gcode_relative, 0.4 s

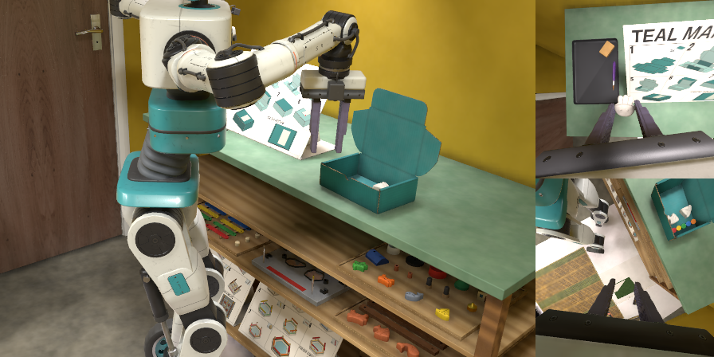R 345 -307 260, 0 9 -100, 100 1 0, 43. L 144 602 199, 12 14 -98, 68 -73 -2, 45. Base. Camera 85 -1538 722, 10 91 -40, 99 -9 4

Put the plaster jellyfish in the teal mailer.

T2 G91 G1 X57.8 Y-95.2 Z14.4 A-5.5 B5.0 C-2.2 S39.9
